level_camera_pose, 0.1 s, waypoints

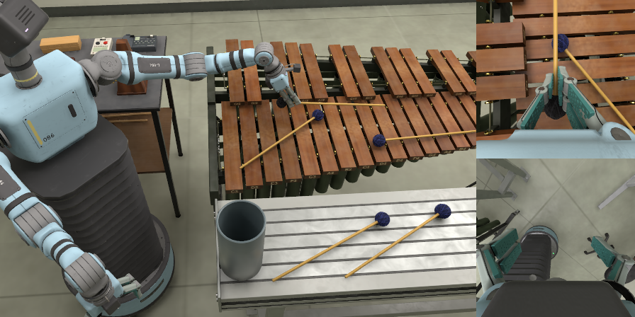R -306 972 327, 0 100 0, -66 0 -75, 120. L 201 975 1096, 51 86 -2, -1 -3 -100, 7. Camera 1938, 0 77 64, 100 0 0
R424743332500600500434500425120 L550744524551586498499497400007

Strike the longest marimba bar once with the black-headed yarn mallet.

L546743514548585476471490405000
